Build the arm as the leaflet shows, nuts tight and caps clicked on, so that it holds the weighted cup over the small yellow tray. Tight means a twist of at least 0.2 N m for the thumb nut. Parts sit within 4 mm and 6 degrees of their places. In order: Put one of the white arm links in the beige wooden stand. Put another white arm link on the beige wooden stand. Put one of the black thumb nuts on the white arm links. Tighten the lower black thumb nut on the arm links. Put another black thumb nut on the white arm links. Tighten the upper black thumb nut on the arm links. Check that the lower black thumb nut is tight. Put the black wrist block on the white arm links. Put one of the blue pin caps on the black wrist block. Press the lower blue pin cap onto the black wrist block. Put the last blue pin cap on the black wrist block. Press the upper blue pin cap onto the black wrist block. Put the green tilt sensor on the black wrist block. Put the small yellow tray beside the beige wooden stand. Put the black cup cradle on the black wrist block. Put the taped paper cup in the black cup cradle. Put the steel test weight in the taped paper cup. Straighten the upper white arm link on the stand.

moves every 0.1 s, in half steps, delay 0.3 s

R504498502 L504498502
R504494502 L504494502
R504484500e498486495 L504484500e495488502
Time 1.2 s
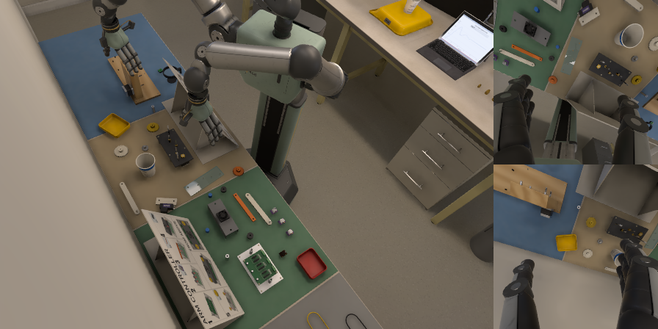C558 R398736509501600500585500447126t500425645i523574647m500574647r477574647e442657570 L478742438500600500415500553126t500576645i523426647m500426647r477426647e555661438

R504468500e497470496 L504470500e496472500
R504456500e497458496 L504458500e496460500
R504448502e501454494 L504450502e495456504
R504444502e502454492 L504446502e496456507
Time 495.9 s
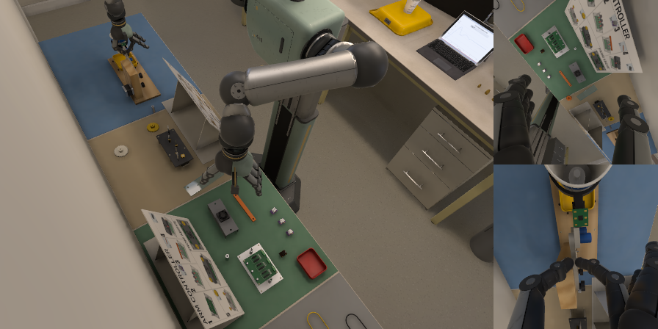C558 R380778572499600502582500557005t500486643i523601631m500510644r477597634e441679604 L509700361500600500400500502126t500576645i523426647m500426647r477426647e576623395

Rt500503500m500496500r500502498
Rt500505500m500495500
Rt500505500m500495500
Rt500505500m500494500
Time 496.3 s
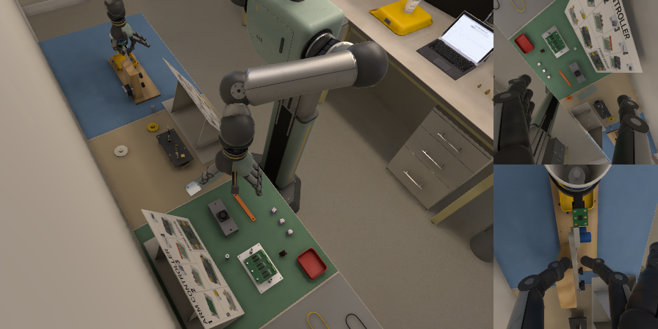C558 R381778572499600502582500557014t500483645i523603629m500515647r477602630e441679604 L509700361500600500400500502126t500576645i523426647m500426647r477426647e576623395

Rt500505500m500495500
Rt500505500m500494500
Rt500505500
Rt500506498i500499501m500490496r500498501
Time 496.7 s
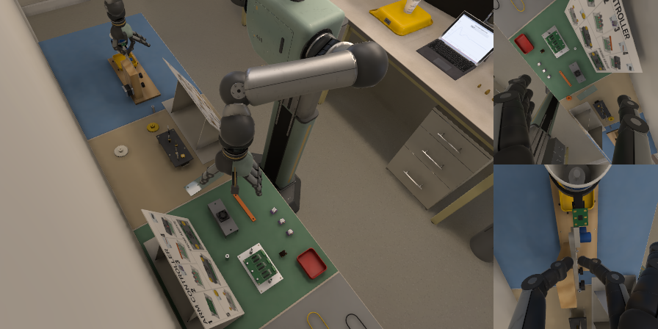C558 R381778572499600502582500557004t500488645i523603629m500510647r477603629e441679604 L509700361500600500400500502126t500576645i523426647m500426647r477426647e576623395

Rt500514493i500495505m500478488r500494505
Rt500510495i500494505m500484492r500494505
Rt500504499i500494505m500494498r500494505
R502498500t500502499i500494505m500495498r500494505
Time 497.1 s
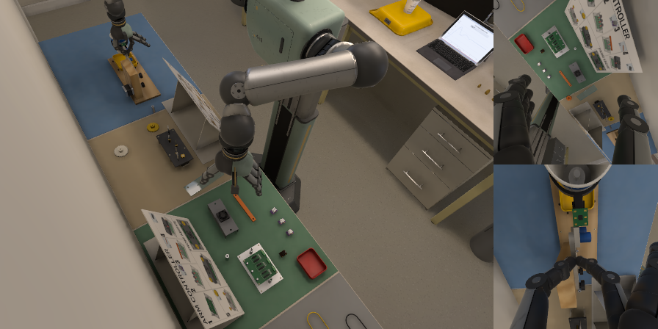C558 R381778572499600502582500557000t500492645i523603629m500506647r477602629e441679604 L509700361500600500400500502126t500576645i523426647m500426647r477426647e576623395

R502502500i500494505r500493505
R504504498i500496503r500494504
R504506498i500500499m500495497r500497502
R504506500t500503498
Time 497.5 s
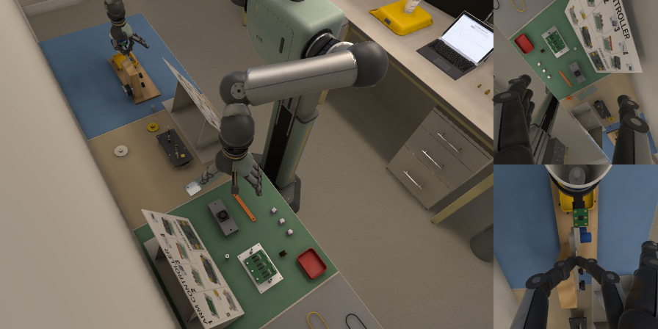C558 R380778572499600502582500557000t500492645i523596635m500505647r477595635e441679604 L509700361500600500400500502126t500576645i523426647m500426647r477426647e576623395

R504506500
R502506500t500502498i500505496m500495498
R504496500
R504494500t500504498i500506495m500492496r500502499
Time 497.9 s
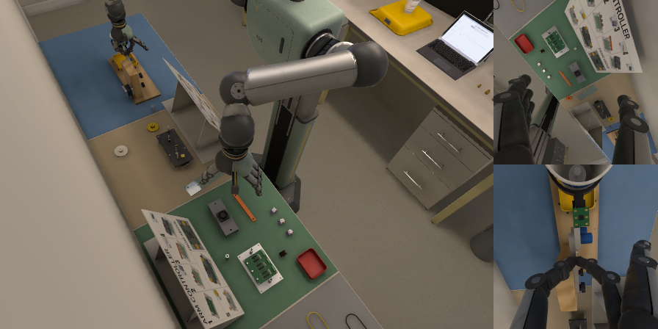C558 R381780572499600502582500557000t500492645i523591639m500506647r477591638e441679604 L509700361500600500400500502126t500576645i523426647m500426647r477426647e576623395

Rt500506498i500507495m500491496r500503498
Rt500507498m500490496
Rt500508497m500489495
Rt500508497i500502498m500487494
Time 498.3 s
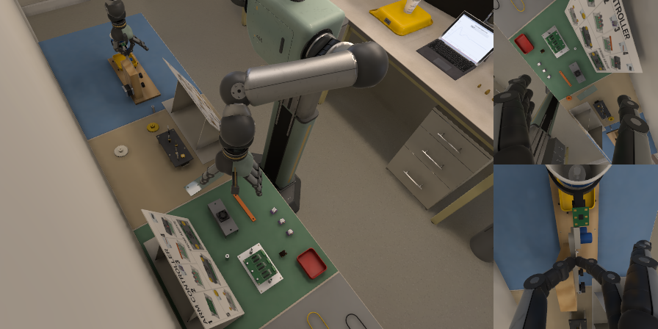C558 R381780572499600502582500557000t500491644i523591639m500505646r477591638e441679604 L509700361500600500400500502126t500576645i523426647m500426647r477426647e576623395

R504492500500500502500
R502472504t500497500i500502498m500500498r500502498
R499452512502500504500t500480501i500506495m500521501r500506495
R492440531503500512500t500468501i500509493m500531501r500509493
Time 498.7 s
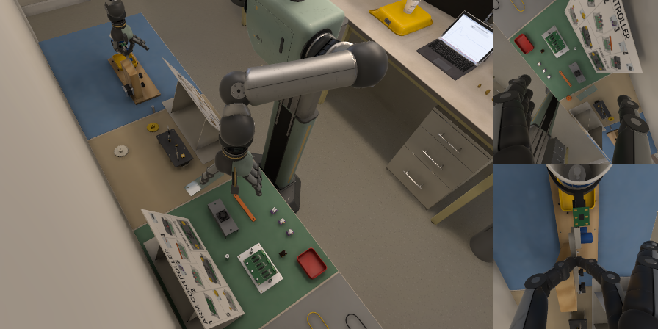C558 R381780572499600502582500557000t500492644i523597634m500505646r477593637e441679604 L509700361500600500400500502126t500576645i523426647m500426647r477426647e576623395

R484436550504500519500t500471500i500507494m500531501
R481436560506500521500
R479440560506500521500i500503497
R479446556506500519500i500502498
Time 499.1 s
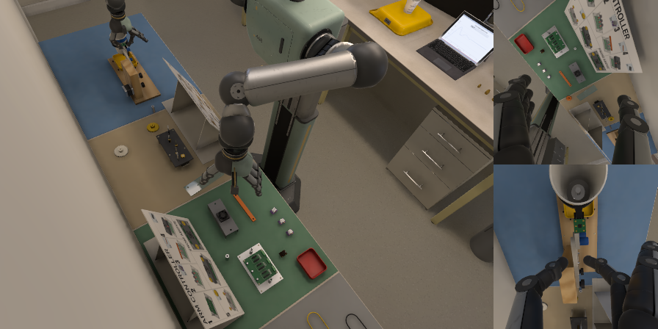C558 R378770577492600503582505557034t500473646i523599633m500525648r477600631e444678608 L508700361500600500400500502126t500576645i523426647m500426647r477426647e576623395

R480452550506500517500t500499500m500500499
R486462537505500513500
R493472525503502510500
R498484514
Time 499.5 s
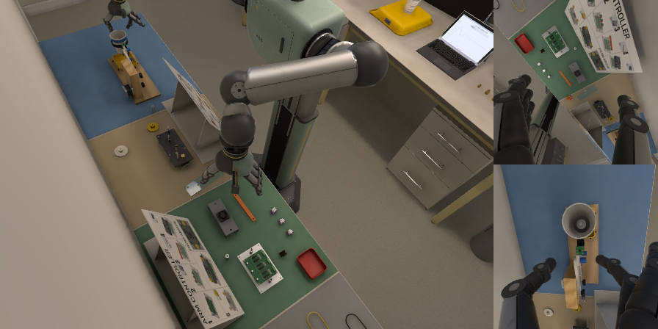C558 R373757590478597507581514557061t500460645i523602629m500539647r477603629e452678617 L509700361500600500400500502126t500576645i523426647m500426647r477426647e576623395

R502494504502500502500
hold
hold
Rt500488500i500494505m500513500r500502498
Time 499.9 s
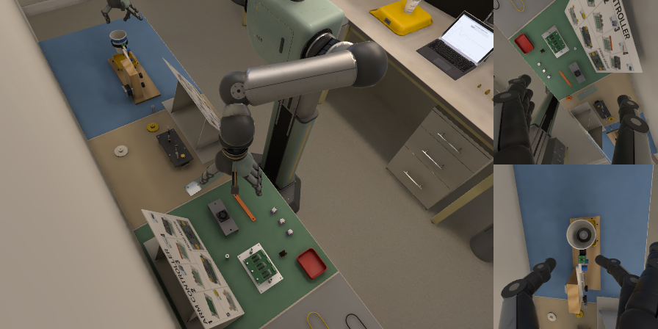C558 R371753595472596509580518557060t500460645i523603629m500538646r477603629e456679621 L509700361500600500400500502126t500576645i523426647m500426647r477426647e576623395

Rt500491501i500487510m500515500
Rt500491501i500487510m500514500
Rt500487500i500486509m500510500r500502498
Rt500483498i500489507m500507500
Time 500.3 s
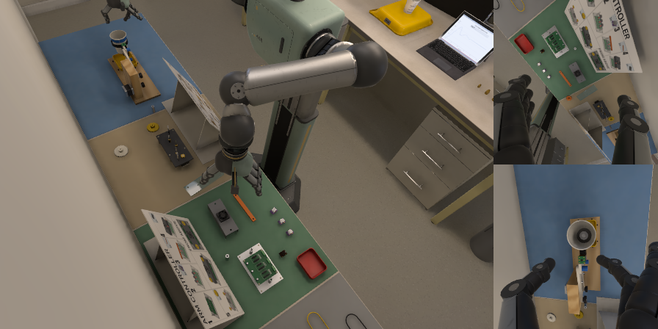C558 R371753594472596509580518557069t500456645i523600631m500543647r477603629e456679621 L509700361500600500400500502126t500576645i523426647m500426647r477426647e576623395

Rt500483497i500491505
Rt500486497i500493503
Rt500489498
Rt500492499i500496501
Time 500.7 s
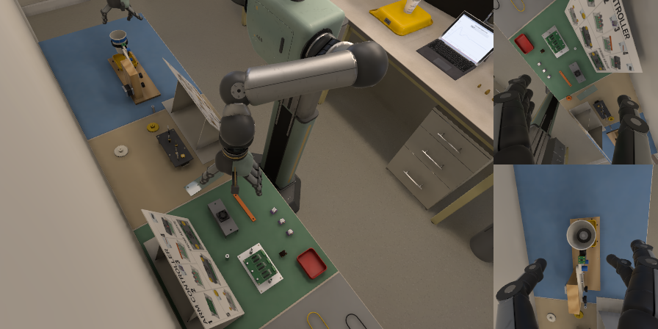C558 R371753594472596509580518557093t500445646i523586641m500555647r477603628e456679621 L509700361500600500400500502126t500576645i523426647m500426647r477426647e576623395

Rt500493499i500495501
Rt500493498i500495501
Rt500492498i500494501
R502498498500494500500t500492497i500494501
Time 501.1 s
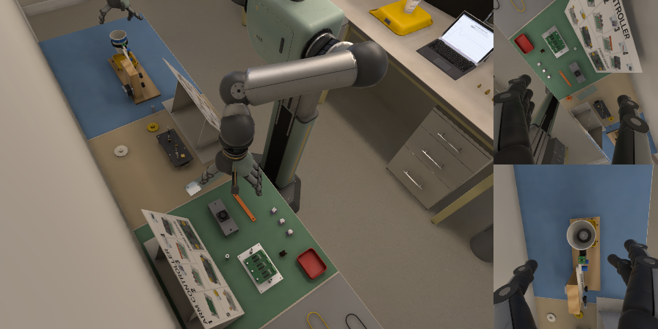C558 R371753594472596509580518557110t500430643i523578645m500557647r477604628e456679621 L509700361500600500400500502126t500576645i523426647m500426647r477426647e576623395

R499508490500468498500t500492497i500494501
R496520481498440496500t500493497i500494501
R496526479498426496500t500494498i500494501
R495526477498424496500t500495498i500494501
